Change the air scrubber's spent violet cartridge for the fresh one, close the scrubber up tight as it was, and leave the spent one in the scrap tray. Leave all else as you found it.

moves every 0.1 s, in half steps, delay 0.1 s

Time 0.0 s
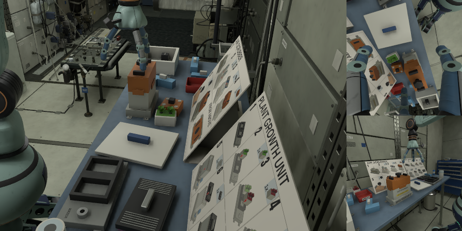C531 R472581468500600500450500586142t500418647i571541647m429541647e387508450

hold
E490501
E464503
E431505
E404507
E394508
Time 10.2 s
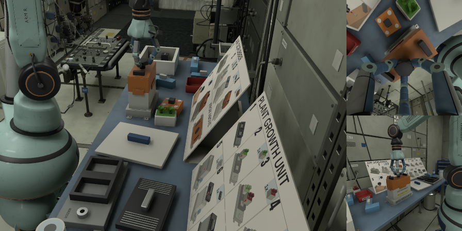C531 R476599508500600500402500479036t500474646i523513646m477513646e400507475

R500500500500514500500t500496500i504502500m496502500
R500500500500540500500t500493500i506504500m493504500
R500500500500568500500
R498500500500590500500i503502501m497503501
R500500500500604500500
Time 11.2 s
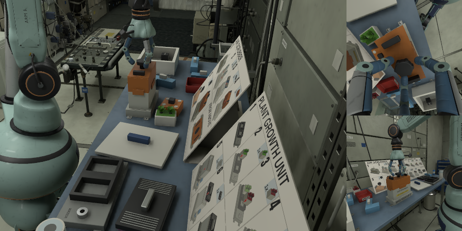C531 R476599508501600500484500599052t500466647i530517647m471517647e400507475

R500500500502610500500
R500500500502610500500
R500500500500610502500
R500500500500610502500
R500500500500608500500
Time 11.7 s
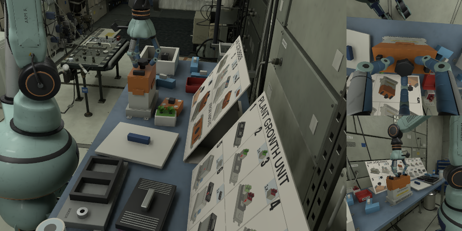C531 R476599508500600500577500563052t500466647i530517647m471517647e400507475

R500500500500608500500
R500500500502610500500
R500500500502610500500
R500500500500610500500
R500500500500610500500
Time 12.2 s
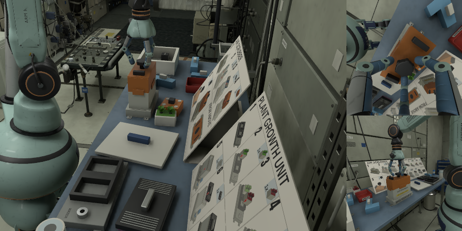C531 R476599508500600500597500475052t500466647i530517647m471517647e400507475

R500500500500610500500
R500498498500610500500
R500500500500610500500
R500500500500610500500
R500500500500608500500
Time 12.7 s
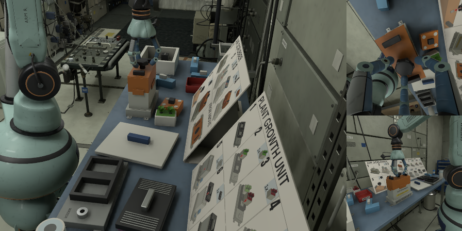C531 R476599508500600500517500401052t500466647i530517647m471517647e400507475

R500500500502596500500
R500500500500578500500
R500500500500546500500
hold
hold
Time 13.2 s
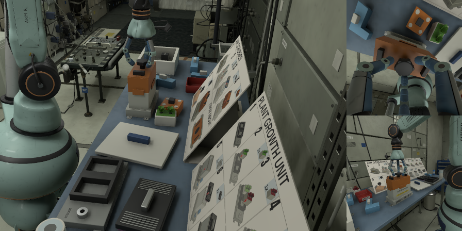C531 R476599508500600500470500405052t500466647i530517647m471517647e400507475

hold
Rt500512500i490494500m510493500
hold
R500500500500496500500t500503499i495497500m502498499
R500500500500486500500t500506497i493496497m508496496
R500500500500460500500t500514494i484491492m517491491
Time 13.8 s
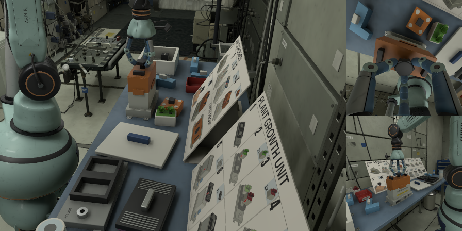C531 R476599508500600500472500404038t500473647i523513647m477513647e400507475

R500500500500432500500t500516494i483489491m519489491
R500498500500410500500t500515494
R500498500500396500500t500516493i482488490m519489490
R500498500500392500500t500518492i480487488m522488488
R500498500500390498500t500520491i477485487m524487487
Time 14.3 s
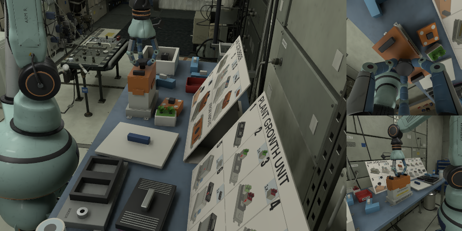C531 R476599508500600500547500411033t500475646i521513646m479512646e400507475

R500498500500390498500i477484486m525486486
R500498500500390500500t500520490
R500498500498390500500
R500498500500390500500
R500498500500392500500
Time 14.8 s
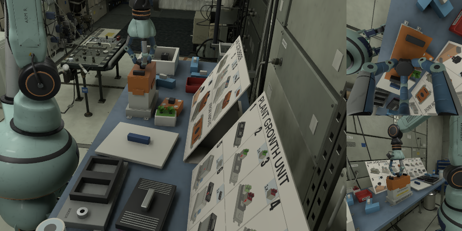C531 R476599508500600500600500495033t500476646i521513646m479512646e400507475

R500498500500390500500
R498498500500390500500
R498498500500390500500
R498498500500390500500
R498498500500388500500
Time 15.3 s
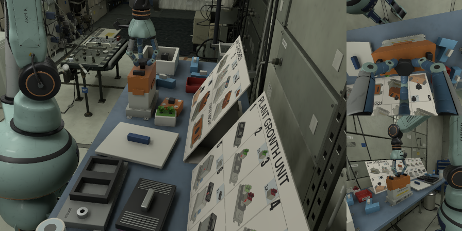C531 R476599508500600500555500584033t500476646i521513646m479512646e400507475

R498498500500390500500
R498498500500392500500
R498498500500390500500
R498498500500390500500
R498498500500390500500
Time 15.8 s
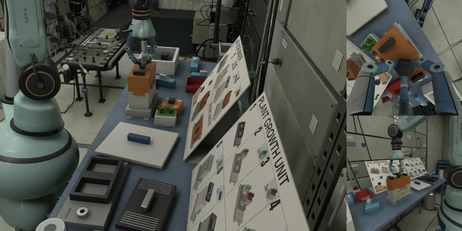C531 R476599508500600500455500589033t500476646i521513646m479512646e400507475

R498498500500390498500
R498498500500390498500
R498498500498394500500t500520491i478483486
R498498500498402500500
R498498498500420500500
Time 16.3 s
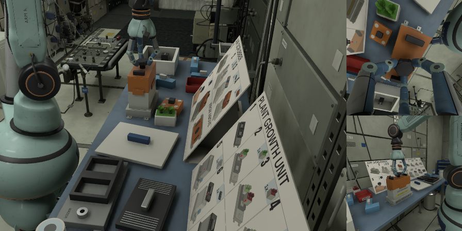C531 R476599508500600500400500508033t500476646i521512646m479512646e400507475

R498498498500452500500
hold
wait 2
Rt500511496i488492494m513492494
R500498498500502500500t500501500i499500500m501500500
R500498498500506500500t500498500i502501500m498501500
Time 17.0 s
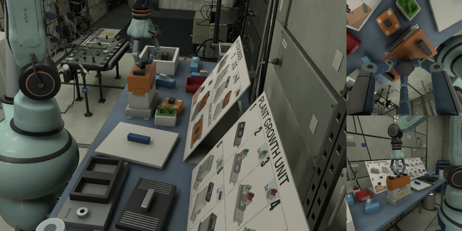C531 R476599508500600500402500479034t500474647i522512646m479512646e400507475

R500500500500514500500t500496500i503502500m497502500
R500500500500540500500t500493500i506504500m493504500
R500500500500568500500t500493500i506504500m493504500
R500500500500590500500t500496500m495503500
R500500500500602500500
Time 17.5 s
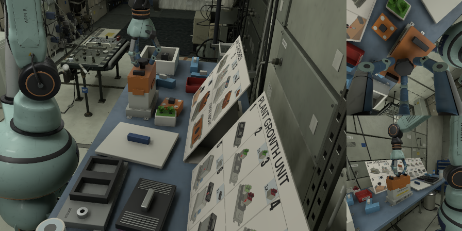C531 R476599508501600500401501517050t500466647i528516646m472516646e400507475

R500500500500610502500
R500500500500610502500
R500500500500610500500
R500500500500610500500
R500500500500610500500
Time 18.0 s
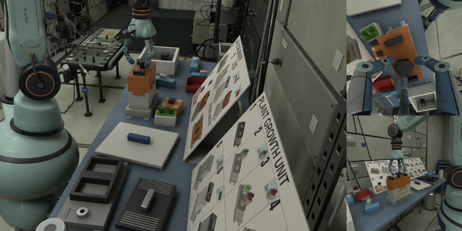C531 R476599508500600500464500593052t500466647i530517646m470517646e400507475

R500500500500610500500
R500500500502610500500
R500500500502610500500
R500500500500610500500
R500500500500610500500
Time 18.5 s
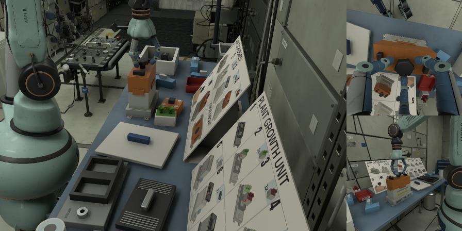C531 R476599508500600500571500571052t500466647i530517646m470517646e400507475

R500500500500608500500
R500500500500608500500
R500500500502610500500
R500500500502610500500
R500500500500610500500
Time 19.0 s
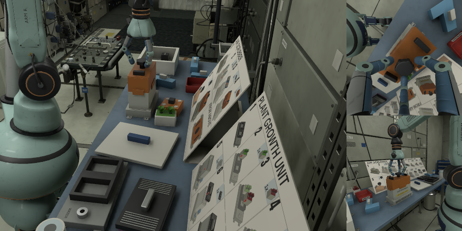C531 R476599508500600500597500475052t500466647i530517646m470517646e400507475

R500500500500610500500
R500500500502608500500
R500500500502610500500
R500500500500610500500
R500500500500608500500
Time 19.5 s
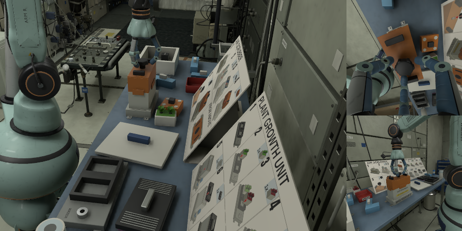C531 R476599508500600500537500407052t500466647i530517646m470517646e400507475

R500500500500598500500
R500500500500582500500
R500500500500546500500
R500500500500514500500
hold
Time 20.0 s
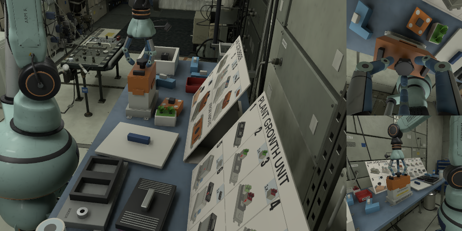C531 R476599508500600500470500405052t500466647i530517646m470517646e400507475

hold
Rt500512500i490495500m510495500
hold
R500500500500496500500t500507500i490495500m509495500
R500500500500486500500t500500499i496498500
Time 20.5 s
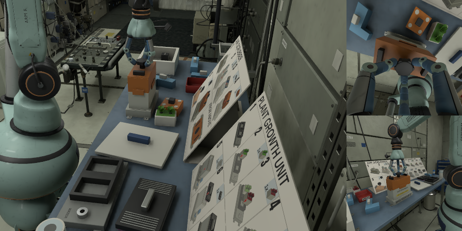C531 R476599508500600500472500404036t500474647i522514647m478513647e400507475

R500500498500460500500t500506498i495496498m506497498
R500500500500432500500t500516494i485490492m516492492
R500500500500410500500t500523490i476485486m525487486
R500500500500396500500t500523489i475484484m526486484
R500500500500392500500
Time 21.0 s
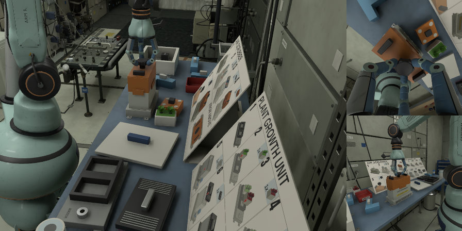C531 R476599508500600500546500411033t500476646i521513646m479512646e400507475

R500500500500390500500
R500500500500388500500
R500500500500390500500i476483485m526486485
R500500500500390500500
R500500500498390500500
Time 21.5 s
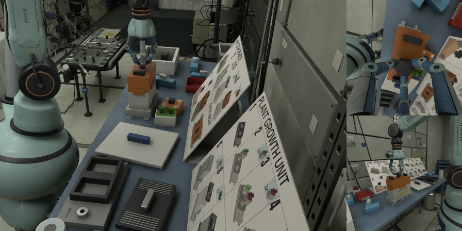C531 R476599508500600500599500485033t500476646i521513646m479512646e400507475

R500500500498390500500
R500500500500390500500
R498500500500390500500
R498500500500390500500
R498500500500388500500
